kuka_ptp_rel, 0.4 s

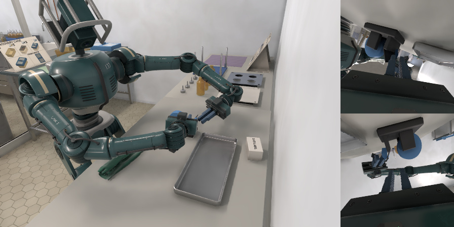R joints 69 6 -68 57 139 -71 -79, 478 143 1001, -42 89 -19, -91 -42 5, 18. L joints 90 46 -115 57 -8 93 78, 496 236 951, -30 -89 -33, 95 -25 -18, 11. Torso joints 357. Base. Camera 933 -485 1440, -57 67 -48, 77 63 -5

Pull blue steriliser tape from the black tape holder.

L: PTP_REL {A1 -0.88, A2 -2.74, A3 0.08, A4 -4.09, A5 -0.10, A6 4.23, A7 -0.26}
L: GRIP(16.0)
